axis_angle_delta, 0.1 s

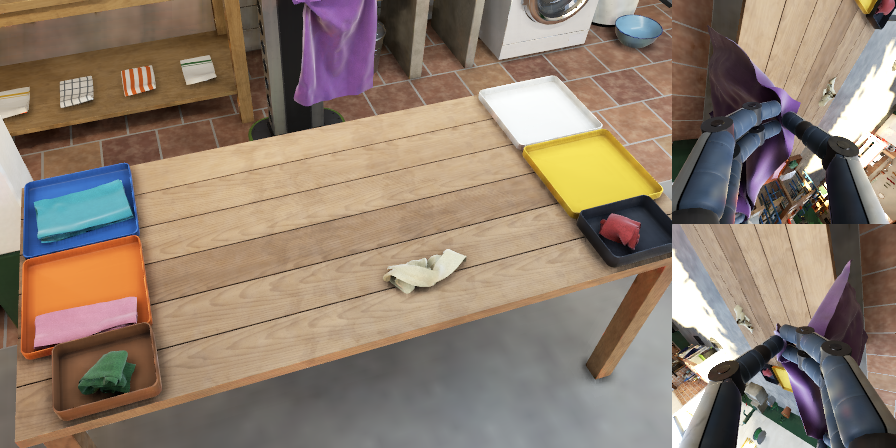R 489 -117 467, 57 0 -82, -80 25 -55, 0, tips 0 -9 146, 12 4 148, -12 4 147. L 491 112 467, 55 0 -84, 81 26 53, 0, tips 0 7 145, 12 -12 146, -12 -10 147. Base. Camera 2213 -543 1393, -64 20 -74, 31 95 0

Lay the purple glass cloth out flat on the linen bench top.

right position: -0.7 -0.1 -4.3; rotation: -0.05 1.00 -0.01 2.8; thumb: 0.0 1.1 -0.5; index: 0.0 -0.9 -0.4; middle: 0.0 -0.7 -0.3
left position: -0.8 0.0 -4.4; rotation: 0.01 1.00 0.00 2.7; gripper: 0.0; thumb: 0.0 -0.8 -0.3; index: 0.0 0.4 -0.1; middle: 0.0 0.8 -0.3
base: 0.0 0.0 0.0
